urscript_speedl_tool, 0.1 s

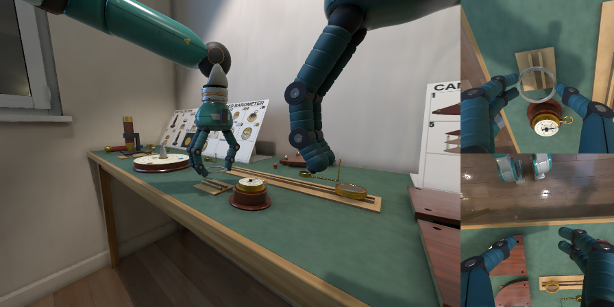R 104 21 111, 0 100 0, -74 0 67, 63, tips 0 -41 145, 12 39 146, -12 39 147. L -35 99 397, 0 100 0, 81 0 58, 53, tips 0 36 145, 12 -35 146, -12 -34 147. Base. Camera 154, 0 17 99, 100 0 0

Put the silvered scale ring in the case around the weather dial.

speedl(in_tool([0.000, 0.000, 0.000, 0.00, 0.00, 0.00]), a=5) # right
rq_move(127) # right
set_thumb([0.000, 0.000, 0.000]) # right
set_index([0.000, 0.000, 0.000]) # right
set_middle([0.000, 0.000, 0.000]) # right
speedl(in_tool([-0.082, 0.037, -0.031, -0.02, 0.02, 1.37]), a=5) # left
rq_move(178) # left
set_thumb([0.000, 0.000, 0.000]) # left
set_index([0.000, 0.000, 0.000]) # left
set_middle([0.000, 0.000, 0.000]) # left
set_base([0.000, 0.000, 0.00])
